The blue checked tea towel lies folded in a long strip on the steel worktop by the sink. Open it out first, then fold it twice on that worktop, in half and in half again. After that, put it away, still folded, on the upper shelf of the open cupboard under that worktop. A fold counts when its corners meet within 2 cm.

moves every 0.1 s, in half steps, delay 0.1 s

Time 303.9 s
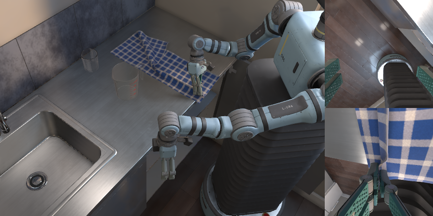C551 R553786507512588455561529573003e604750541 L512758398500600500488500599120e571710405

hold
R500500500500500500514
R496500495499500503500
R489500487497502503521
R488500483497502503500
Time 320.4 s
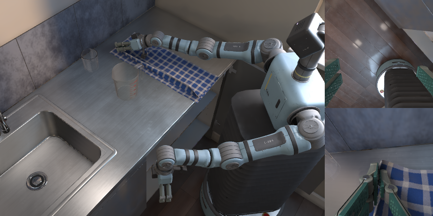C551 R456784580415546526542530586001e561753545 L512807398500600500488500599120e571758405

R499506496499502503500
R499500498498500501510
R500500500500500500500
hold
R500500500
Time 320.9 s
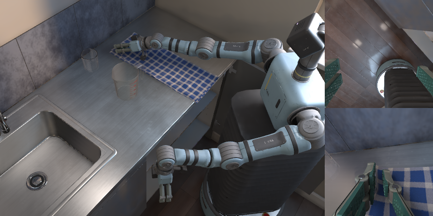C551 R455786580415545527543531585012e561752544 L512807398500600500488500599120e571758405

R499498498500500500514
R494498489
R491498480500498500521
R490498474504494499500
R494496475508492493500
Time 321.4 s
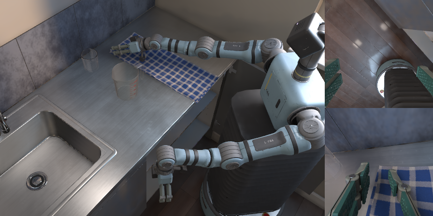C551 R454785577415545526542530585040e560750543 L512807398500600500488500599120e571758405

R503480482503494482500
R515460493495496472500
R523452499491498471500
R529452497490498476500
R529456497489500478500
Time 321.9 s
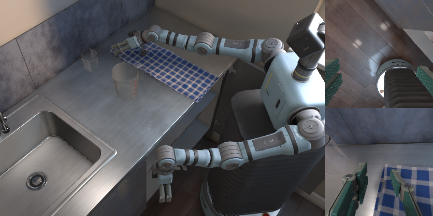C551 R456778574423560522543524587040e558744542 L512807398500600500488500599120e571758405

R525462498490500480500
R516476499493500485500
R508490499
hold
hold
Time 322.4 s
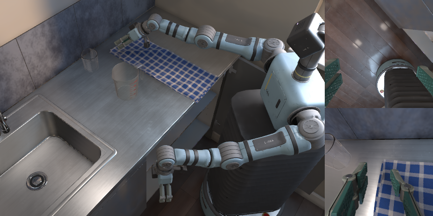C551 R460771573431570518546523586040e557734543 L512807398500600500488500599120e571758405

L500498500
R502494499 L500494500
R502482499e501488502 L500484500e500484500
R500472500e500468500 L500472500e500470500
R500460500e500456500 L500460500e500460500
R502454499e500458500 L502454499e500460500
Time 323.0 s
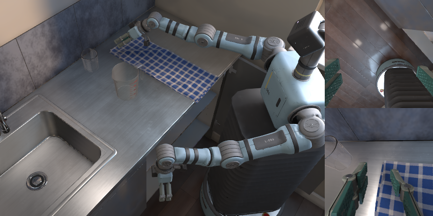C551 R460768573431570518546523586040e557731543 L511803398500600500488500599120e571755405

R502448499e500456500 L502450499e500458500
R500450500e500454500 L500450500e500454500
R500460500e500458500 L502460499e500458500
R500460500e500458500 L500460500e500458500
R500462500e500460500 L500462500e500460500
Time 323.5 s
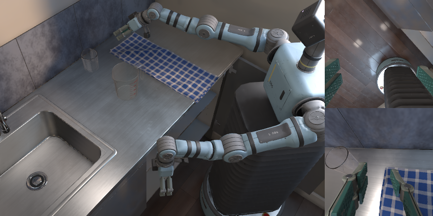C551 R461756573431570518546523586040e557720543 L512791398500600500488500599120e571744405

R500460500e500460500 L500460500e500460500
R500460500e500460500 L502460499e500460500
R502458499e501460502 L502458499e500458500
R502454499e501456502 L500454500e500454500
R502456499e500456500 L500456500e500456500
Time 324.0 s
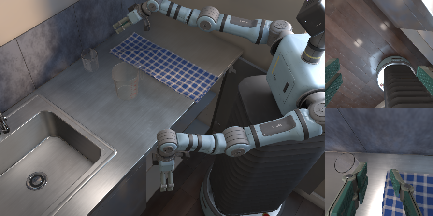C551 R460745573431570518546523586040e557709543 L512780398500600500488500599120e571733405

R500460500e500460500 L500460500e500460500
R500464500e500462500 L500464500e500462500
R500464500e500462500 L500464500e500462500
R500460500e500460500 L502460499e500460500
R500456500e500458500 L502458499e500458500
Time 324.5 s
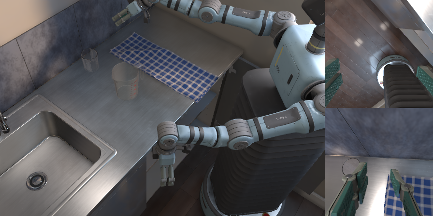C551 R460734573431570518546523586040e557698543 L512770398500600500488500599120e570722405

R502456499e500456500 L502456499e500456500
R502460499e500458500 L500460500e500456500
R500468500e501464502 L500468500e500460500
R500478500e501474502 L500480500e502472499
L500490500
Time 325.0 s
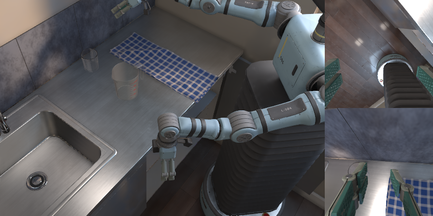C551 R461724573431570518546523586040e557688543 L512759398500600500488500599120e571711405

hold
L500500500
hold
hold
R523514495492500488490
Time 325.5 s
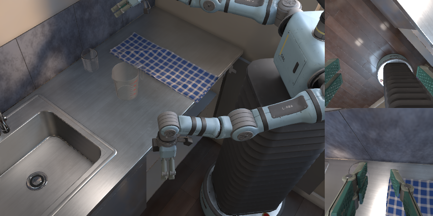C551 R460723573431570518546523586040e557686543 L512758398500600500488500599120e571710405

R545532490485500478500
R558546486482498470500
R562554485482498470500
R567562485483496467500
R569568485486496469500
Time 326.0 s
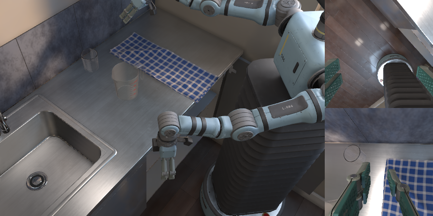C551 R471732571444582509550524583030e559694545 L512758398500600500488500599120e571710405

R567572485489496472500
R563574486494496475500
R560578490495494478500
R558584490498494482500
R553586494500496487500
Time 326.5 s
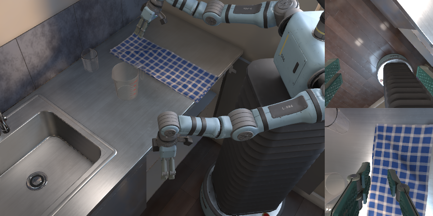C551 R487751567464593501552519583030e564708549 L512758398500600500488500599120e571710405

R549588495503496491500
R547590498505496494500
R542588499506494500500
R538592501508494506500
R534586502507496510500
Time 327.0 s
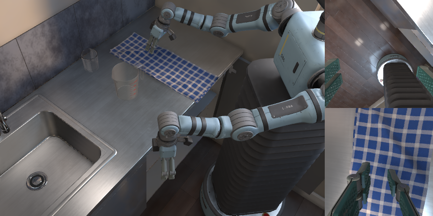C551 R499774566470595504549512586030e575725551 L512758398500600500488500599120e571710405

R521554502505498509500
R508518499
hold
hold
hold
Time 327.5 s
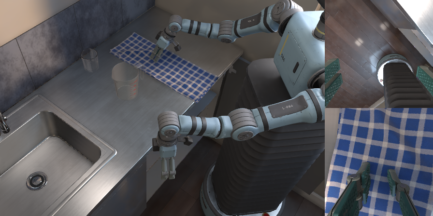C551 R504786567464593507547512587030e583733552 L512758398500600500488500599120e571710405

R500500500
R500504500
R500508500
R502510499
R502508499
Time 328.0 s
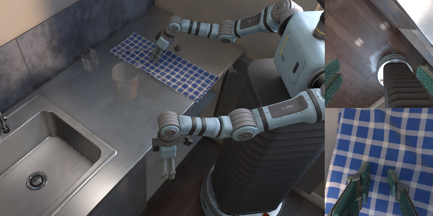C551 R504787567464593507547512587030e583733551 L512758398500600500488500599120e571710405

R500506500
R500504500
R493504504
R481504514
R473504521
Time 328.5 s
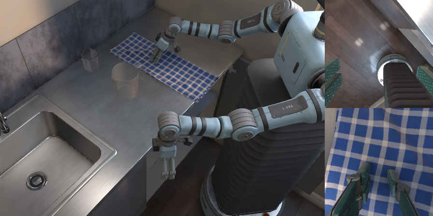C551 R503788567464593507547512587030e583733551 L512758398500600500488500599120e571710405

R468504525
R473504521
R482504516
hold
hold
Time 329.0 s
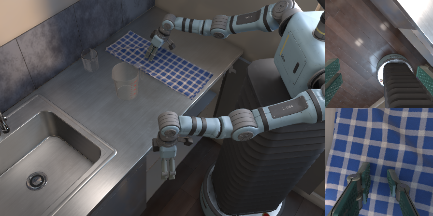C551 R497788572465593506547512587030e573724549 L512758398500600500488500599120e571710405

R499504503
hold
hold
hold
R508470493499484496508
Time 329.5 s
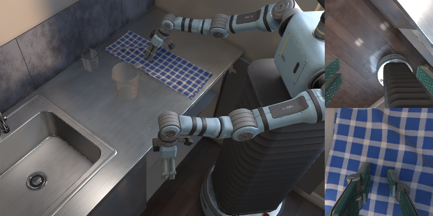C551 R497788572465593507547512587030e573724549 L512758398500600500488500599120e571710405

R520440485498468492500
R535436477498462492500
R543452472499462490500
R550464465501460489500
R551472461501458489500
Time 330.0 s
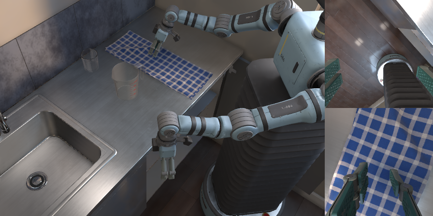C551 R503777568469595499526510596038e579727554 L512758398500600500488500599120e571710405

R549478463501460489500
R551482463503460491500
R551486463504462492500
R553488462506460492500
R553490462504460492500
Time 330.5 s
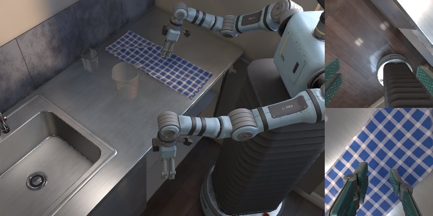C551 R516771558476597493491505599038e587731558 L512758398500600500488500599120e571710405

R554492458504460492500
R554496458505460494500
R554500460505460494500
R558502459505460494500
R561506455503460495500
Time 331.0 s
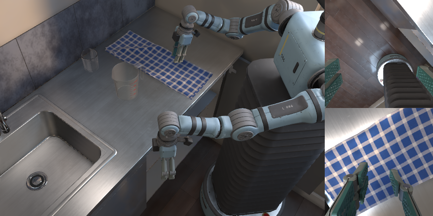C551 R529769547482598492457500590038e595735560 L512758398500600500488500599120e571710405

R567512452502458493500
R570518450502458493500
R570526444498462494500
R572536435494464495500
R567552433492474494500
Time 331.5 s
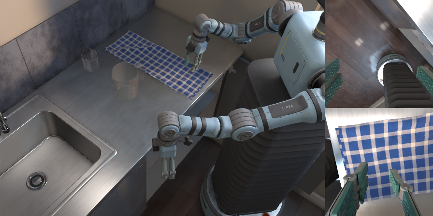C551 R546773535488599490428499570038e605741558 L512758398500600500488500599120e571710405

R559564440489484493500
R534544462492492494500
hold
R502500499
R501500502
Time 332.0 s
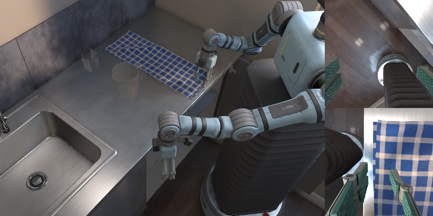C551 R558783523493598483419504559038e615749550 L512758398500600500488500599120e571710405

R500502500500500500503
R502504499
R504508501501500502500
R504510501
R503512503503500501500
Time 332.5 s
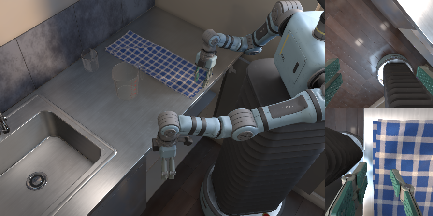C551 R558784523493598483419504559041e616749550 L512758398500600500488500599120e571710405

R503512503503500501500
R503510503503500503500
R503510501
R502510499
R502508499
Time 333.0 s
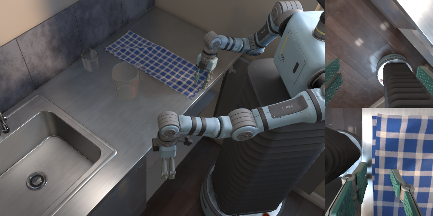C551 R559787524491599485419502559041e618750549 L512758398500600500488500599120e571710405

R500506500
R500506500
R500506500
R500500500
hold
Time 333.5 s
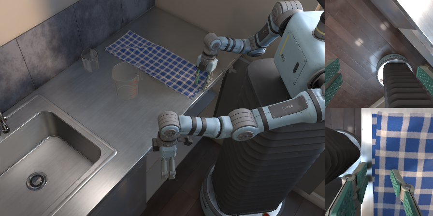C551 R559789524491599485419501559041e619750548 L512758398500600500488500599120e571710405

hold
hold
hold
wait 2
R500502500500500500496
R497502503
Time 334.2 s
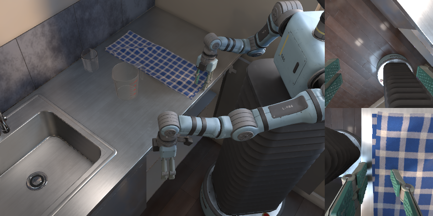C551 R559789524491599485419501559041e619750548 L512758398500600500488500599120e571710405

R495500504500500500489
R493500504
R493502504497500499493
R492500507496500495500
R492500507493500492490
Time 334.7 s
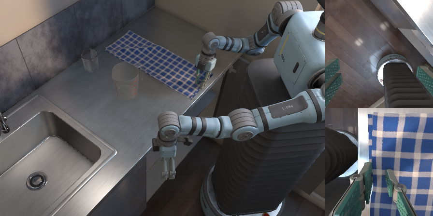C551 R557789525492598484419503559023e618750549 L512758398500600500488500599120e571710405

R490500507493500492500
R490498507493500492492
R492496507
R494498506499500498495
R495500504
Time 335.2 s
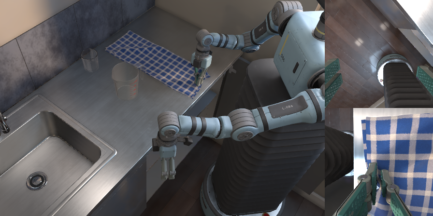C551 R555788527499598479420511559004e612747552 L512758398500600500488500599120e571710405

R496500501
hold
hold
hold
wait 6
R507496496501500504512
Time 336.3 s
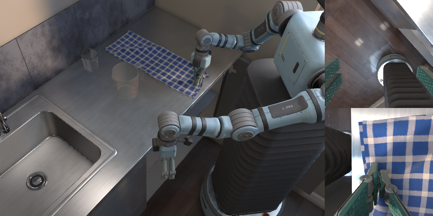C551 R554788527499598480420511559002e612747552 L512758398500600500488500599120e571710405

R512494492504500507527
R515494489504500507500
R515496489504500507530
R513496489504500507500
R514498491506500506500
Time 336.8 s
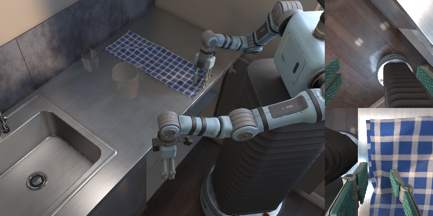C551 R557787525492598483420504559043e616749551 L512758398500600500488500599120e571710405

hold
R503500497
hold
hold
hold
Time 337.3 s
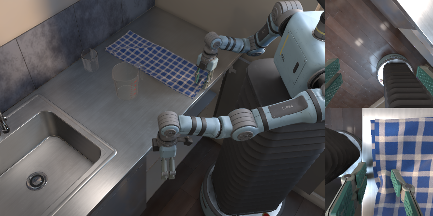C551 R559787524490598486420501559043e618750549 L512758398500600500488500599120e571710405

R499502503
R497506503
R497508503
R498508501
R500508500
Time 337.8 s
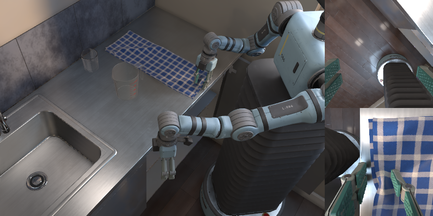C551 R558788524491598485420501559043e618750549 L512758398500600500488500599120e571710405

R502506499
R500500500
R500500500
hold
hold
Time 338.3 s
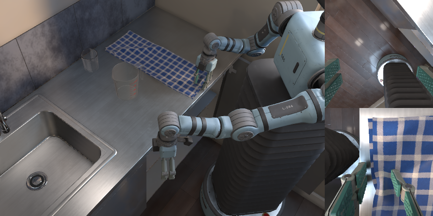C551 R558789524490598486420501559043e618750548 L512758398500600500488500599120e571710405

hold
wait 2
R500502500500498500497
R499502503
R495502506500500500491
R494502506
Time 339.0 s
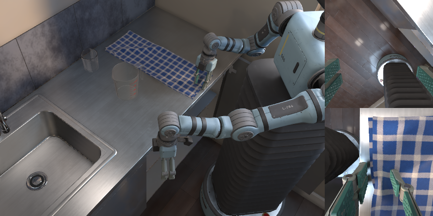C551 R558789524491599486419501559038e618750549 L512758398500600500488500599120e571710405

R492502507497500499491
R490502507
R490502507500500500490
R491502505
R491502505500500500492
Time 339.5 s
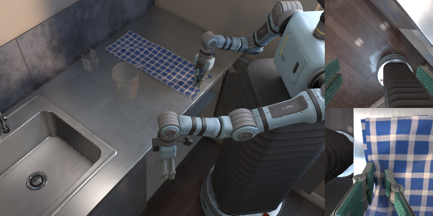C551 R556789526491598485419502559015e617749550 L512758398500600500488500599120e571710405

R489502506
R492502507500500500495
hold
R497502503
hold
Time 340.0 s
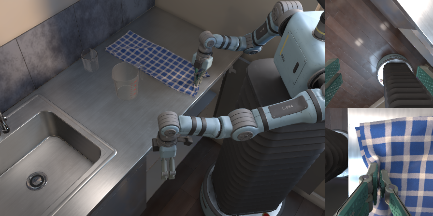C551 R554789527492598485419502559003e615749551 L512758398500600500488500599120e571710405

hold
hold
hold
R499476503499502503500
R499450504497502505500
R499438504498500507500
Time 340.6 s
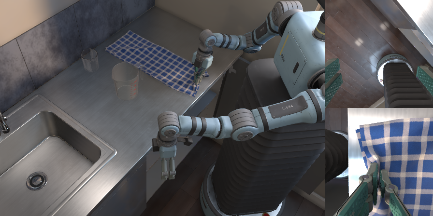C551 R553786528490598485420501560003e615748552 L512758398500600500488500599120e571710405

R501440502497500505500
R502440499497500503500
R502440499496498501500
R502454499498498501500
R502468499
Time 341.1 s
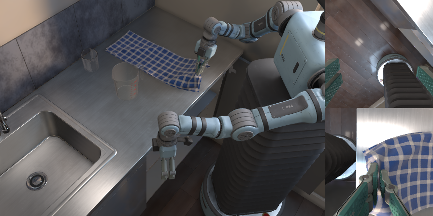C551 R554770528485597483419498559003e611741561 L512758398500600500488500599120e571710405

R502484499
hold
hold
hold
hold
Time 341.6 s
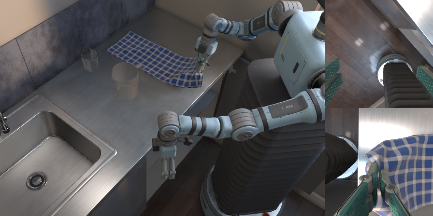C551 R554767528486597483419498559003e609739563 L512758398500600500488500599120e571710405

hold
hold
hold
hold
hold
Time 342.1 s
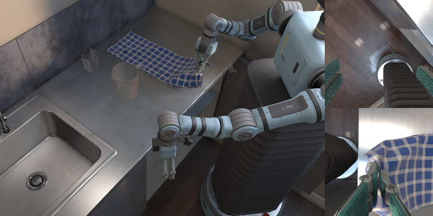C551 R554767528486597483419498559003e609739563 L512758398500600500488500599120e571710405

hold
hold
R501464497496500501500
R503428495492502501500
R505412496489502499500
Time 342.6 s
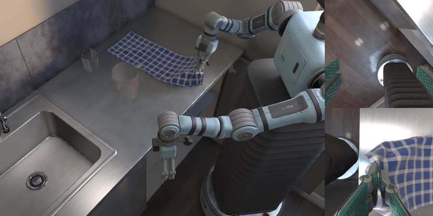C551 R554763528484597482419498559003e608738564 L512758398500600500488500599120e571710405

R505414496489500499500
R505416496490500501500
R505414494490500501500
R506414494490500501500
R506416494490500501500
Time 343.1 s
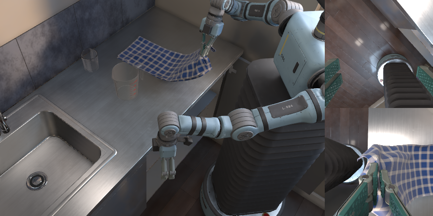C551 R555740527483595474420502560003e600721576 L512758398500600500488500599120e571710405

R509416495488500502500
R508418493489498504500
R506436494490498503500
R505456496494500502500
R501480497496500501500
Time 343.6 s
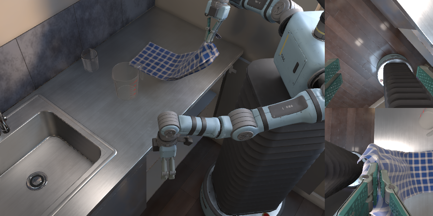C551 R557720526480592467420504560003e596707581 L512758398500600500488500599120e571710405

hold
hold
hold
hold
R502498499
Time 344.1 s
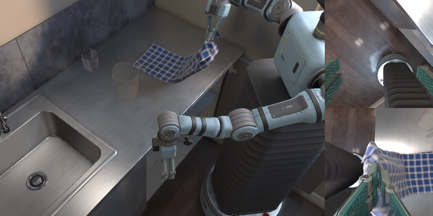C551 R557719525480592466420505560003e596705581 L512758398500600500488500599120e571710405

hold
hold
hold
hold
hold
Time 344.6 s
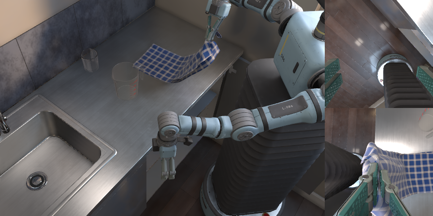C551 R558719525480592466420505560003e596705582 L512758398500600500488500599120e571710405

hold
hold
hold
hold
hold
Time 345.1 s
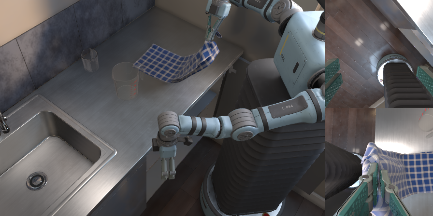C551 R558719525480592466420505560003e596705582 L512758398500600500488500599120e571710405

R476518522507496502500
R451534545512492505500
R440544555514492506500
R442546554515496508500
R441550552513498507500
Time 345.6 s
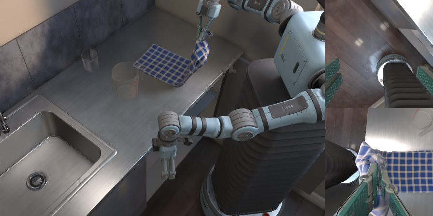C551 R548726534480593470416500555003e596709580 L512758398500600500488500599120e571710405

R442548550513502507500
R442548548512502505500
R439552546510502505500
R439554545510502505500
R440556544511504503500
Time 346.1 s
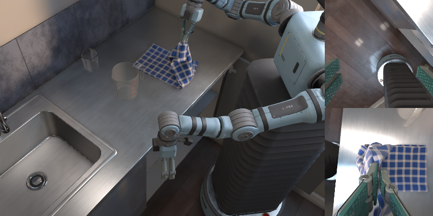C551 R532740547479595476416495554003e593718574 L512758398500600500488500599120e571710405

R440558542511504501500
R441558540511504503500
R442562537511504503500
R444566536513502502500
R448568533514502504500
